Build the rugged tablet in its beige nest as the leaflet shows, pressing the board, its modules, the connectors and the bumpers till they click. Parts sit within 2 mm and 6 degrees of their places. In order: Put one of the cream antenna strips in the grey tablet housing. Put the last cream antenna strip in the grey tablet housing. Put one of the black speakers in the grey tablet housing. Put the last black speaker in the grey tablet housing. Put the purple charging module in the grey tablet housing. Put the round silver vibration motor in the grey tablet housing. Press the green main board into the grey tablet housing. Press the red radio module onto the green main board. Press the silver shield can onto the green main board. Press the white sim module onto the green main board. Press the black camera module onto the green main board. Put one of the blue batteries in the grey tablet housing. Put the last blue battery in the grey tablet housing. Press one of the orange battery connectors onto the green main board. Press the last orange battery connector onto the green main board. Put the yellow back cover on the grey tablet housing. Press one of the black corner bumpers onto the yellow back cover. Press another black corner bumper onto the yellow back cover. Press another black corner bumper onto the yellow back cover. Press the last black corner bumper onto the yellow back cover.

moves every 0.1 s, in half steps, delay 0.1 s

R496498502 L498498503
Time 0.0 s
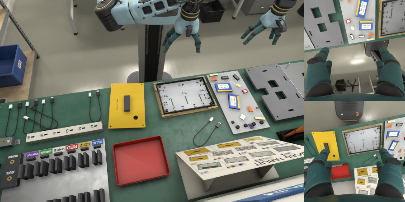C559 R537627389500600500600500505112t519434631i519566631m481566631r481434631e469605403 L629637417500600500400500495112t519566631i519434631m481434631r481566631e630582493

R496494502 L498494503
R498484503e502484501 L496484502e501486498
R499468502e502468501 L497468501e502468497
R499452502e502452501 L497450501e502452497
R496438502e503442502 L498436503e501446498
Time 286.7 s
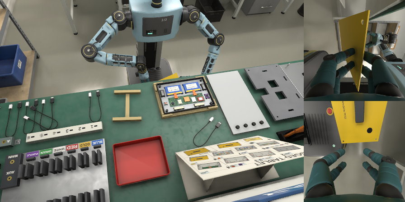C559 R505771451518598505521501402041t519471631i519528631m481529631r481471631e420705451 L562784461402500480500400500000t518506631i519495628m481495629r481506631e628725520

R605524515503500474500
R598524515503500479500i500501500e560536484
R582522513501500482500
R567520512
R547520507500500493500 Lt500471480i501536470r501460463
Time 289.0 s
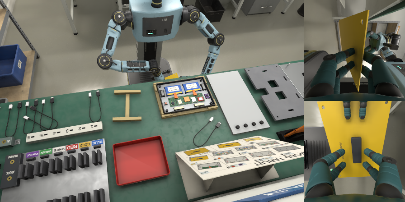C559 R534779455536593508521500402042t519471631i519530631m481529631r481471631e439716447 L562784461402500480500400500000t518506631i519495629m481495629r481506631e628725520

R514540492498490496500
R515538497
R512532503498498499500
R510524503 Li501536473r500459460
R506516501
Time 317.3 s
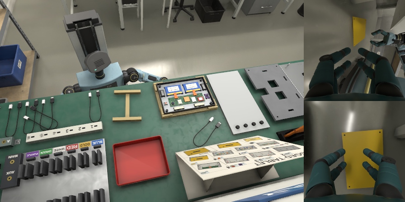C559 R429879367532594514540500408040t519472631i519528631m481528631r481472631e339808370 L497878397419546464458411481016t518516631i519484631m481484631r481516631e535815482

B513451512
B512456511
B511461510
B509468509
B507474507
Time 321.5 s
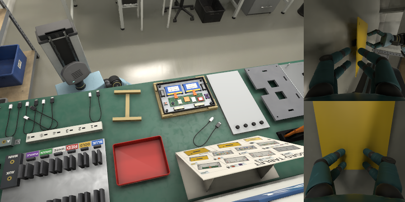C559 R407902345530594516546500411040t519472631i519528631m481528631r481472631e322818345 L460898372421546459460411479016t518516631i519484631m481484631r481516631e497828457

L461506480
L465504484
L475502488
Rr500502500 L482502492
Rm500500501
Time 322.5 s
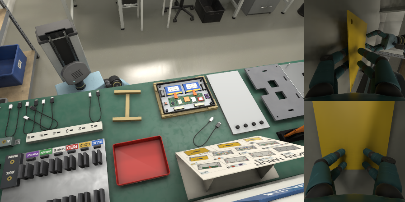C559 R407902345531594515546500411040t519472631i519528631m481528631r481472631e322818345 L450899368421545459460411479011t518514631i519486631m481486631r481514631e495831454

Lt500495500i500506500m500505500r500495500
Lt500495500i500506500m500505500r500495500
Rm500501500 Lt500495500i500505500m500505500r500495500
Lt501500500i500501500m500505500r500499500
Lt501488494i500519490m500517491r500482491
Lt500477486i500535475m500532477r500467477
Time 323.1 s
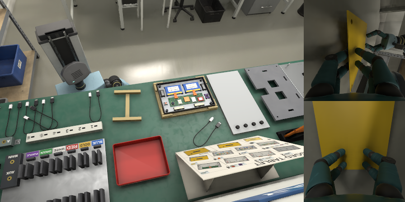C559 R407902345531594515546500411040t519472631i519528631m481528631r481472631e322818345 L451899368421545459460411479000t518509632i519492632m481492632r481509632e495831454

Rr500500499 Lt500470478i500543461m500541463r500458463
Lt500471479m500540464
Lt500472480r500460465
Rm500501500r500499501 Lt500473481r500461466
hold
hold
L503500499
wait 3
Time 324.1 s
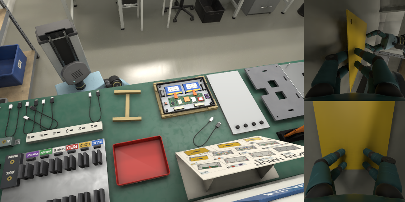C559 R407902345531594516546500411040t519472631i519528631m481528631r481473631e322818345 L451899368421545459460411479000t519506629i519494631m481494631r481506630e495831453

hold
R499496502t500499500i500501500m500502500r500497500
R499488502
R499478502r500496500
R498466499i500501500r500499500
R492452498m500499500e484472491 L500498500
R484436495r500501500 L500496500499500502500
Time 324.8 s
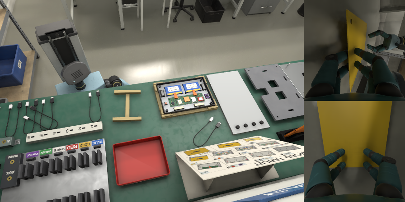C559 R407898345531594516546500411042t519471631i519529631m481530631r481470631e321817345 L451899368421545459460411479000t519506629i519494631m481494631r481506630e495831453

R470422492498498503500 L500494500498500503500t500474482i500542461m500540463
R458412489499498506500 L500492500497500505500
R444410486498500508500 L498490499497500505500
R431414483497500510500 L498490499496500507500
R422420480496500511500 L498488499494500510500
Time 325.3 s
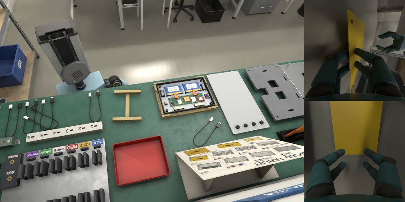C559 R400883343529595514546499411042t519471631i519529631m481529631r481470631e312808344 L451898368420543458462409480000t519506629i519494631m481494631r481506630e494832454

R416426477495500513500 L498486499493500512500
R413434475495500513500 L498482499492498514500
R411442474496500511500 L496482500491498516500
R417456475497498510500 L496480500492500518500
R429468475 L495480497491500520500
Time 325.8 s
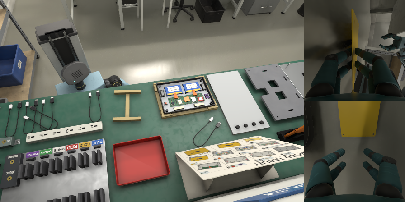C559 R381867337521597510546499411042t519471631i519529631m481529631r481470631e298798349 L450895367416532456471405485000t519506630i519495631m481495630r481506630e493833454

R445480479 L495478497491500520500
R459490483 L493478496488500521500
R476496490 L494478499488500521500
L493478496488500521500i500540463m500538465
L493478496490500522500
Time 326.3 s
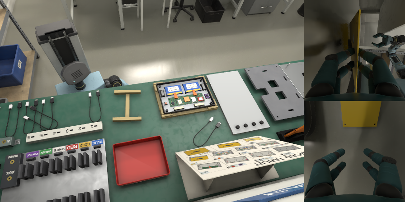C559 R371864334519598510547500412042t519471631i519529631m481529631r481470631e291793355 L449890367413517454485401492000t519507630i519496630m481495630r481507631e490836453

L493480496488500521500
R500498500 L492476498489500519500
L493474496491500516500
L493466496
L496460495
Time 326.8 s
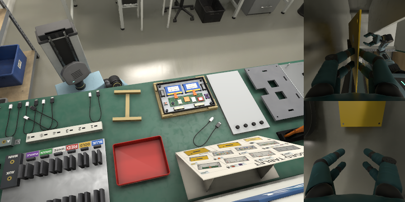C559 R371864334519598510547500412042t519471631i519529631m481529631r481470631e291793355 L448886366411503454497400499000t519507630i519496630m481496630r481507631e487838452

L499456495498500503500
L499454495m501537466r501459464
L499454495e522484510
L499454495
L500458496
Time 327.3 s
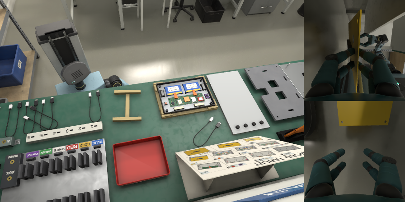C559 R371864334519598510547500412042t519471631i519529631m481529631r481470631e291793355 L447876364411501454499400500000t519507630i519496630m481496630r481507631e490836455

L500462496
L500470496
L502476497
L501486498
hold
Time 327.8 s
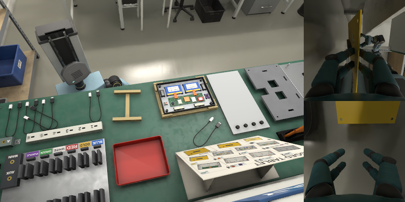C559 R371864334519598510547500412042t519471631i519529631m481529631r481470631e291793355 L447869363411501454499400500000t519507630i519496630m481496629r481507631e493833456

hold
hold
B499502499
B494506497
B488513494
L499496502499500502500 B482521491
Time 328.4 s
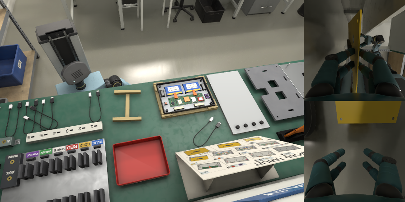C559 R371864335519598510546500411042t519471631i519529631m481529631r481470631e291793357 L447869364411500454500400500000t519507630i519496630m481496629r481507631e494833457

Lt499472482i501539464m501537467r501459463 B476528487
B471534484
B467540482
L500500500 B463544480
B460547479
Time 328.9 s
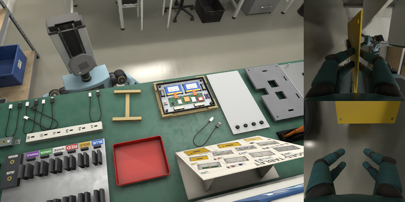C559 R374864355519598509542500409042t519471631i519529631m481529631r481470631e295793381 L451869381409500459500400500000t518507630i519496630m481495629r481507631e503833471

B458550477
B457552476
Lt500472481i501539465m501537467r501459463 B456552476
B456551477
B458550478
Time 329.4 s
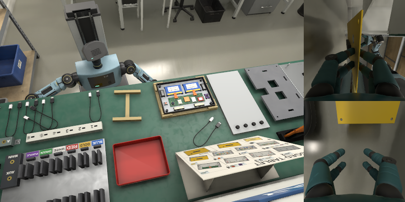C559 R380864389520598507534500406042t519471631i519529631m481529631r481470631e304793422 L460869408406500467500400500000t518507630i519496630m481495629r481507631e519833494

B461547479
B464544480
B467539482
B471533485
B477527488
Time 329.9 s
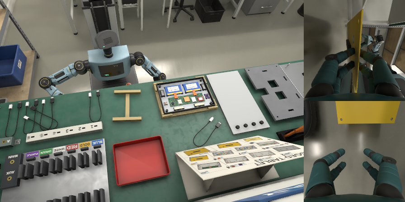C559 R389864420520598505526500403042t519471631i519529631m481529631r481470631e316793458 L470869432403500474500400500000t518507630i519496630m481496629r481507631e535833513

B483520491
B489513494
L500498500 B495506497
hold
Li501539466m501537468r501459462
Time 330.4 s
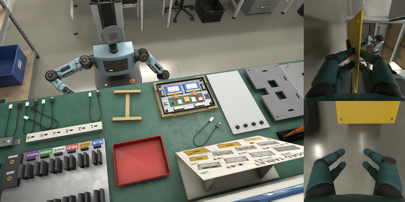C559 R393864431520598505523500403042t519471631i519529631m481529631r481470631e321793472 L474869441403500477500400500000t518507630i519496630m481496629r481507631e542833520

hold
hold
hold
R500494500 L500494500
R500488500e500488500 L500486500e500488500
R500478500e500480500 L500478500e500480500
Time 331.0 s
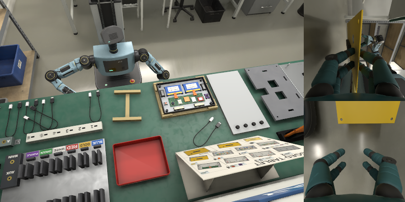C559 R393863431520598505523500403042t519471631i519529631m481529631r481470631e321793472 L474869441403500477500400500000t518507630i519496630m481495630r481507631e542833520

R500470500e501470498 L500470500e498470499
R500464500e501464498 L500464500e498464499
R500456500e500456500 L500454500e498456499
R500448500e500450500 L500448500e499450502
R500440500e500446500 L500440500e501446503
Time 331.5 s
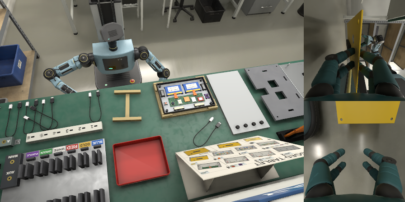C559 R393856431520598505523500403042t519471631i519529631m481529631r481470631e321787472 L474861441403500477500400500000t518507630i519496630m481495630r481507631e543827520

R499436502e500444500 L500436500e502444504
R500438500e500446500 L500436500e503444502
R502444501e500448500 L499442502e502448501
R502448501e500450500 L499446502t500471481i501538467m501537469r501459461e500450500
R499448502e500450500 L500448500e497450501
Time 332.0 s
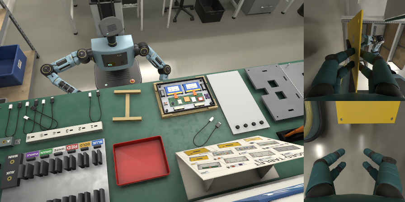C559 R393844431520598505523500403042t519471631i519529631m481529631r481470631e321775472 L474849441403500477500400500000t518507630i519496630m481495630r481507631e543815520

R499446502e500448500 L500446500e497448501
R500444500e500446500 L500446500e498448499
R500446500e501448498 L501448503e498448499
R500446500e501448498 L502446501e500448500
R500448500e501448498 L500446500e500450500
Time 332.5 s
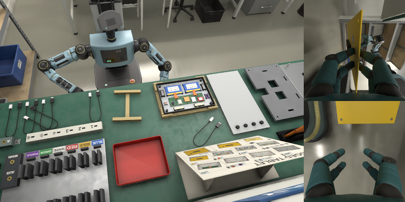C559 R393834431520598505523500403042t519471631i519529631m481529631r481470631e321764472 L474839441403500477500400500000t518507630i519496630m481495630r481507631e543804520

R500448500e500450500 L500448500e500452500
R499454502e500454500 L500452500e497454501
R501454503e500454500 L500452500e497452501
R501448503e500450500 L499446502e497450501
R500444500e501446498 L499446502e498448499
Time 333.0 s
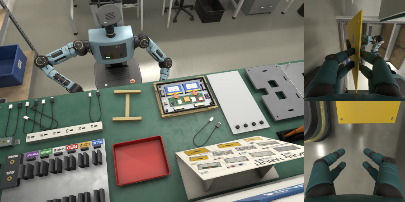C559 R393822431520598505523500403042t519471631i519529631m481529631r481470631e321754472 L474827441403500477500400500000t518507630i519496630m481495630r481507631e543794520

R500444500e501446498 L499446502e498448499
R500448500e501448498 L500448500e498448499
R500446500e501448498 L500444500i501538467m501536469r501458460e500448500
R500448500e501450498 L500448500e498450499
R500448500e501450498 L502448501e497450501
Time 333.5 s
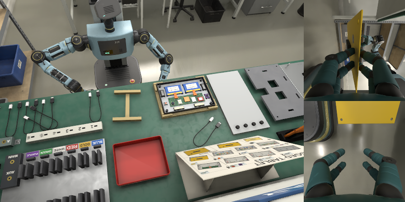C559 R393811431520598505523500403042t519471631i519529631m481529631r481470631e321743472 L474816441403500477500400500000t518507630i519496630m481495630r481507631e543782520

R499448502e500448500 L499446502e497448501
R501444503e500446500 L499442502e500446500
R501444503e500446500 L499444502e500446500
R500446500e501448498 L502446501e498448499
R500446500e501448498 L502446501e498448499
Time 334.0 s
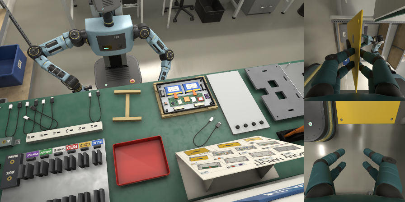C559 R393800431520598505523500403042t519471631i519529631m481529631r481470631e321731472 L474805441403500477500400500000t518507630i519496630m481495630r481507631e543771520

R500444500e501448498 L500444500e498448499
R500444500e500446500 L499444502e500448500
R499448502e501448498 L499446502e498450499
R499450502e501448498 L500448500e498450499
R501450503e501450498 L500448500e498450499
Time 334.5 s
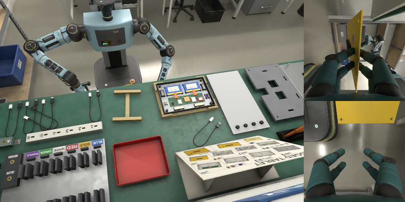C559 R393788431520598505523500403042t519471631i519529631m481529631r481470631e321720472 L474794441403500477500400500000t518507630i519496630m481495630r481507631e543760520

R502448501e501450498 L500446500e498450499
R502446501e501450498 L499446502e499450502
R499448502e501450498 L501450503e497450501
R499446502e500448500 L501448503e498448499
R499446502e500448500 L500446500e498448499
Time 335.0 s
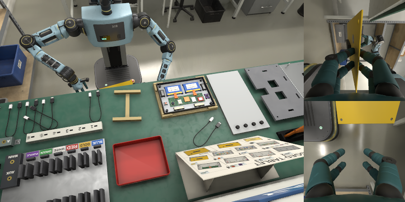C559 R393778431520598505523500403042t519471631i519529631m481529631r481470631e321709472 L474783441403500477500400500000t518507630i519496630m481495630r481507631e543749520

R500446500e501448498 L500446500e498448499
R500450500e501450498 L500448500e498450499
R500454500e501452498 L499454502t500471480i501538468m501536470r501458459e497452498
R501462503e502454497 L499460502e492456498
R501468503e502462497 L499468502e494464499
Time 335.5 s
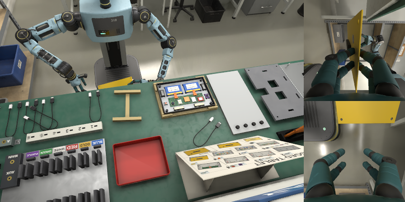C559 R393767431520598505523500403042t519471631i519529631m481529631r481470631e321699472 L474773441403500477500400500000t518507630i519496630m481495630r481507631e543738520

R501478503e501474498 L502476501e497476498
R500486500 Le498488499
R500492500
L499494502
L499496502
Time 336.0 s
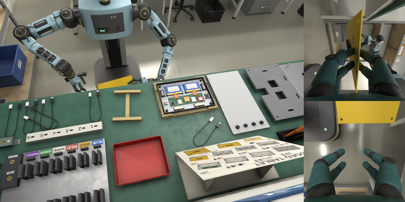C559 R393764431520598505523500403042t519471631i519529631m481529631r481470631e321693472 L475769441403500477500400500000t518507630i519496630m481495630r481507631e542733520

hold
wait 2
R499494502 L499494502
R499488502e500490500 L499488502e500490500
R501480503e501482498 L499478502e498480499
R501472503e501472498 L502470501e498472499
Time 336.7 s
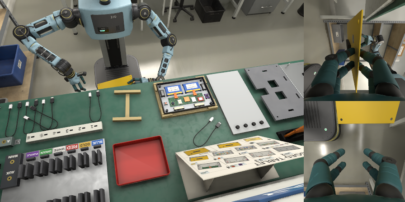C559 R393763431520598505523500403042t519471631i519529631m481529631r481470631e321693472 L474769441403500477500400500000t518507630i519496630m481495630r481507631e543733520

R502464501e501464498 L502462501e498464499
R500456500e501458498 L502456501e498458499
R500448500e501452498 L499448502e500452500
R499440502e500448500 L499440502e502448501
R501436503e499446502 L499436502i501538469m501536470r501458458e503446502
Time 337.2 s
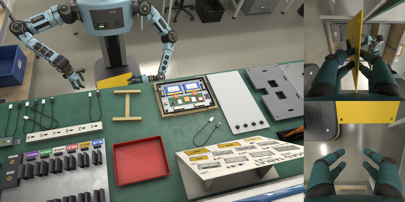C559 R393754431520598505523500403042t519471631i519529631m481529631r481470631e321685472 L474760441403500477500400500000t518507630i519496630m481495630r481507631e543725520

R501440503e500448500 L500440500e502448501
R501446503e501450498 L500446500e500450500
R499450502e501452498 L500448500e498452499
R499450502e501452498 L501448503e497452501
R499448502e501450498 L501446503e497450501
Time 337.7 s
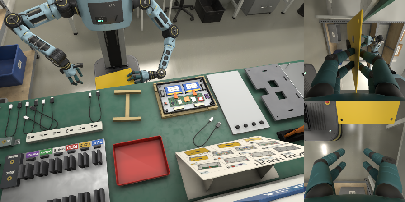C559 R393742431520598505523500403042t519471631i519529631m481529631r481470631e321674472 L474748441403500477500400500000t518507630i519496630m481495630r481507630e543714520

R500446500e501448498 L501446503e498448499
R500446500e501448498 L499448502e498448499
R502446501e501448498 L499446502e498448499
R501448503e501448498 L499446502e498448499
R501444503e501448498 L499444502e498448499
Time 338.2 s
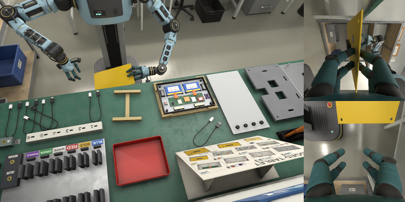C559 R393731431520598505523500403042t519471631i519529631m481529631r481470631e321663472 L474737441403500477500400500000t518507630i519496630m481495630r481507630e543703520

R499446502e501448498 L501446503e498448499
R499444502e501446498 L502444501e500448500
R499448502e501450498 L502448501e498450499
R501448503e501450498 L499448502e498450499
R501450503e501450498 L499448502e497450498
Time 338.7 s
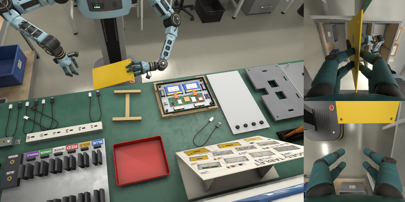C559 R393720431520598505523500403042t519471631i519529631m481529631r481470631e321652472 L475725441403500477500400500000t518507630i519496630m481495630r481507630e543692520

R502446501e501448498 L499444502e498448499
R500446500e501448498 L499444502i501538469m501536471r501458457e498448499
R499446502e501448498 L501446503e498448499
R499444502e501446498 L501444503e498448499
R499444502e501446498 L501446503e498448499
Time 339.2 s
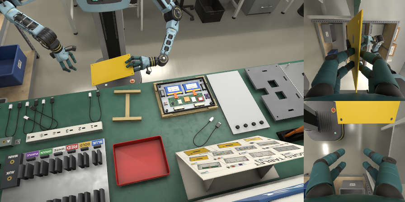C559 R393709431520598505523500403042t519471631i519529631m481529631r481470631e321641472 L474714441403500477500400500000t518507630i519496630m481495630r481506630e543681520

R501446503e501448498 L499446502e498448499
R501446503e501448498 L499446502e498448499
R501448503e501448498 L500446500e498448499
R500446500e501448498 L500444500e498448499
R499446502e501448498 L501444503e498448499
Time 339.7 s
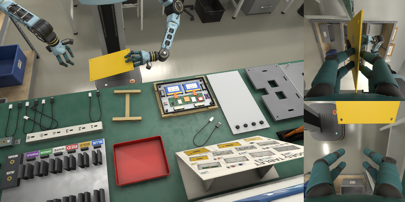C559 R393698431520598505523500403042t519471631i519529631m481529631r481470631e321630472 L474703441403500477500400500000t518507630i519496630m481495630r481506630e543669520

R501444503e501448498 L501444503e498448499
R501446503e501448498 L501446503e498448499
R501446503e501448498 L499446502e498448499
R499446502e501448498 L499446502e498448499
R499446502e501448498 L499444502i501537469m501536471r501458456e498448499
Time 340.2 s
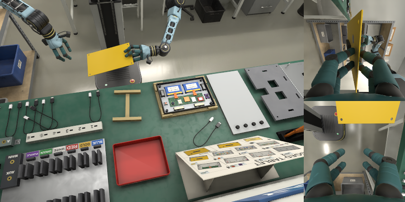C559 R393687431520598505523500403042t519471631i519529631m481529631r481470631e321618472 L474692441403500477500400500000t518507630i519496630m481495630r481506630e543658520

R499446502e501448498 L501446503e498448499
R501446503e501448498 L501446503e498448499
R501446503e501448498 L501446503e498448499
R501448503e501448498 L499446502e497448498
R501450503e502448497 L499448502e497448498
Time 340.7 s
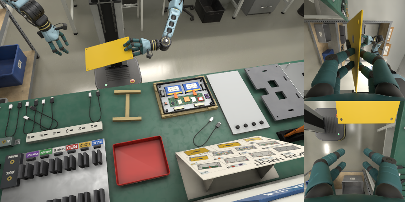C559 R393675431520598505523500403042t519471631i519529631m481529631r481470631e321607472 L474681441403500477500400500000t518507630i519496630m481495630r481506630e543647520

R499454502e502448497 L499454502e495452497
R499460502e502454497 L501460503e493456496
R500468500e502464497 L501468503e495466497
R501476503e502476497 L501476503i501537470m501536471r501458456e497476498
R501486503
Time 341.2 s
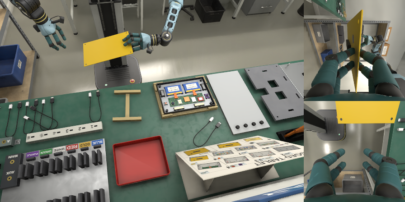C559 R393667431520598505523500403042t519471631i519529631m481529631r481470631e321597472 L474672441403500477500400500000t518507630i519496630m481495630r481506630e543637520

hold
hold
hold
R501496503500498500500 L499496502503500502500
R501494503 L499496502507500504500
R501492503499494502500 L498496503511498504500
